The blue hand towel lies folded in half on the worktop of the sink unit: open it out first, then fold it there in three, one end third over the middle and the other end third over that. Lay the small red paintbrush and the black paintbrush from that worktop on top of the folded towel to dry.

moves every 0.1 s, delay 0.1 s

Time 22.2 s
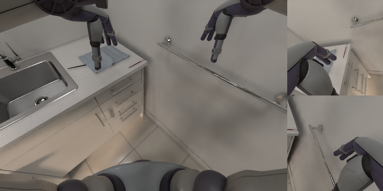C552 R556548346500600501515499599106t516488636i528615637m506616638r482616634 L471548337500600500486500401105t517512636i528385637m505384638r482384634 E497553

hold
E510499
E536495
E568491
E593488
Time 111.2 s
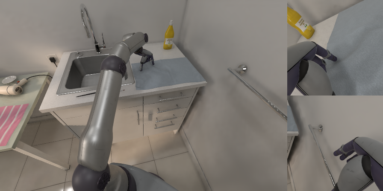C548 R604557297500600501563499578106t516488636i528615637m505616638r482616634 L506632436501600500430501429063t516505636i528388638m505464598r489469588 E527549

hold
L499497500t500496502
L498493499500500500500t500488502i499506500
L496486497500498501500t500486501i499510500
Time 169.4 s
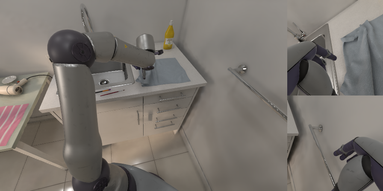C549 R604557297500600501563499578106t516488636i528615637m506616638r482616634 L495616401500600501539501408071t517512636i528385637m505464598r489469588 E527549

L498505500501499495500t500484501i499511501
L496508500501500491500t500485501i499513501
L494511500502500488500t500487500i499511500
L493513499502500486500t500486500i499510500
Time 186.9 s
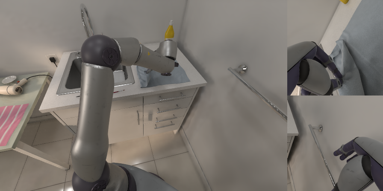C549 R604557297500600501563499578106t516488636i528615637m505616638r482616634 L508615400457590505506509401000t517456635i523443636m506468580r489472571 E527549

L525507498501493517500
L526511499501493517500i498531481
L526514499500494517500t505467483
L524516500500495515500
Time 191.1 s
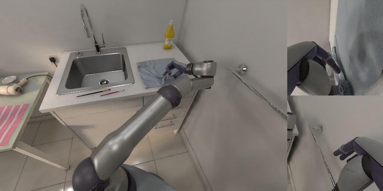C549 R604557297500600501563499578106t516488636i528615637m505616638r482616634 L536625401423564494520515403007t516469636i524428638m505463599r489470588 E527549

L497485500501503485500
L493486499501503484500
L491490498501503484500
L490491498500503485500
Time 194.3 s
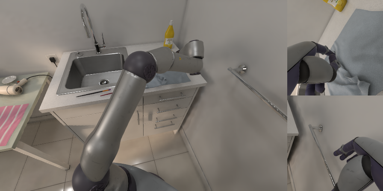C549 R604557297500600501563499578106t516488636i528615637m505616638r482616634 L531616400461592500515507401000t536414604i529376633m505473584r489476578 E527549

L487500484490505487500
L487501483490505486500
L486501483490505486500
L486501482490505486500
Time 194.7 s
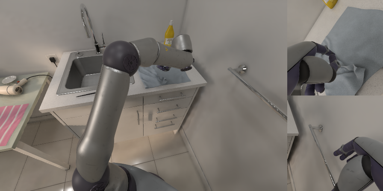C549 R604557297500600501563500578106t516488636i528615637m506616638r482616634 L527617393478597490508491401000t536414604i529376633m506472583r489476577 E527549

L487503484491505487500
L489507486492504488500
L492512490494502492500
L494515493496501496500
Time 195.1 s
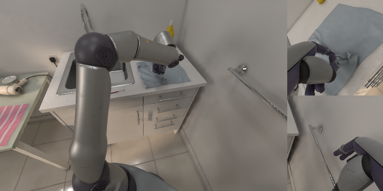C549 R604557297500600501563500578106t516488636i528615637m506616638r482616634 L522619385496597478498477403000t536414604i529376633m505472583r489476577 E527549

L496514496
L498511498
hold
L500502500
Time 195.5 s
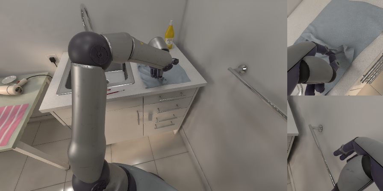C549 R604557297500600501563499578106t516488636i528615637m506616638r482616634 L520624383499597474496474403000t536414604i529376633m505472583r489476577 E527549

hold
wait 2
L500502500
L500504500
L500505500
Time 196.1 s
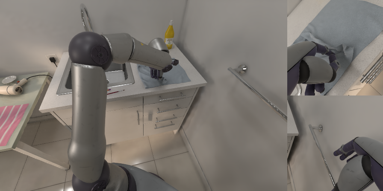C549 R604557297500600501563499578106t516488636i528615637m506616638r482616634 L520625383499597474496474403000t536414604i529376633m505472583r489476577 E527549

L500505500
L500506500500501499500
L500506500
L499505500500500500500
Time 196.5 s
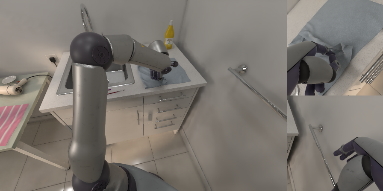C549 R604557297500600501563499578106t516488636i528615637m506616638r482616634 L520628383499597474495474404000t536414604i529376633m506472583r489476577 E527549

L500500500
Li500499499
L500500500
hold
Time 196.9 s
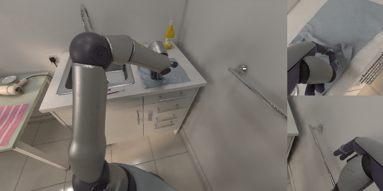C549 R604557297500600501563499578106t516488636i528615637m505616638r482616634 L520628383499597475495475403000t536414604i529376633m505472583r489476577 E527549

hold
hold
L500499500
L500498502
L501498506
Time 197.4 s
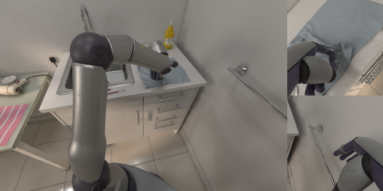C549 R604557297500600501563499578106t516488636i528615637m506616638r482616634 L520628383499597474495474404000t536414604i529376632m505472583r489476577 E527549

L502498510
L503498516
L502499521
L499500523
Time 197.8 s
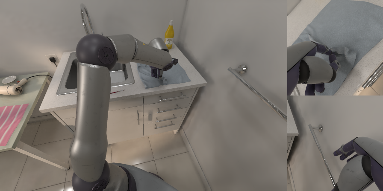C549 R604557297500600501563499578106t516488636i528615637m505616638r482616634 L521627388499597474495474404000t536414604i529376632m505472583r489476577 E527549

L497500523
L495500523
L493500523
L493500522
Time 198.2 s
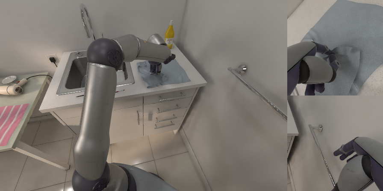C549 R604557297500600501563499578106t516488636i528615637m506616638r482616634 L519627399499596474495474404000t536414604i529376632m506472583r489476577 E527549

L493500520
L495500515
L497500510
L499500505
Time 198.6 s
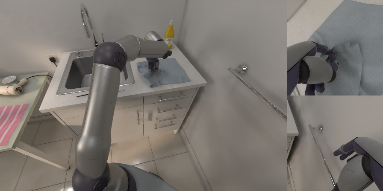C549 R604557297500600501563499578106t516488636i528615637m505616638r482616634 L517627406499597474495474404000t536414604i529376632m505472583r489476577 E527549

hold
hold
L500500498
L501500495500499501500
L502500490
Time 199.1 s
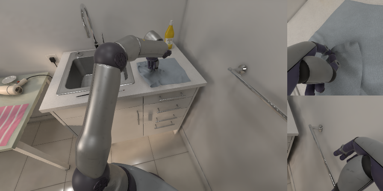C549 R604557297500600501563499578106t516488636i528615637m506616638r482616634 L516627407499597474495474404000t536414604i529376632m505472583r489476577 E527549

L504501486
L504500484
L503500484
L502500487
